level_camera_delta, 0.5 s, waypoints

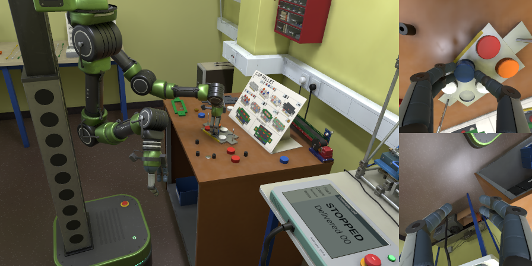R -113 710 850, 15 99 6, 20 -9 98, 50, tips 0 -34 146, 12 33 146, -12 33 146. L 113 789 1395, -2 100 -3, 30 3 95, 31, tips 0 23 144, 12 -25 146, -12 -25 146. Base. Camera 826, 2 50 86, 100 -4 0

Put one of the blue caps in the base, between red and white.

R500500500t500500500i500500500m500500500 L499502502499501500485t500486496i500513496m500512497
